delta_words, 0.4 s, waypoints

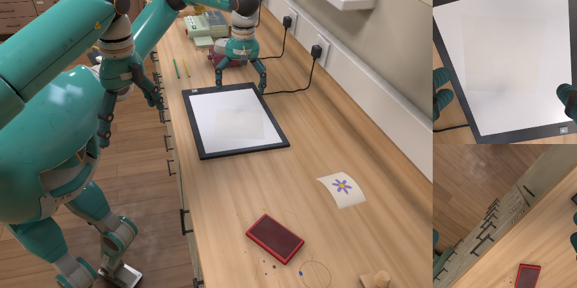R -167 411 535, 0 100 0, 53 0 85, 126, tips 0 -75 146, 12 74 147, -12 74 147. L 71 508 824, 0 100 0, -100 0 6, 102, tips 0 60 145, 12 -59 147, -12 -59 147. Camera 660, 0 66 75, 100 -1 0

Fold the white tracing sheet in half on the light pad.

R right 0 L right 4 down 72 away 3 tipaway 0 open 1t500501500i500500500m500500500
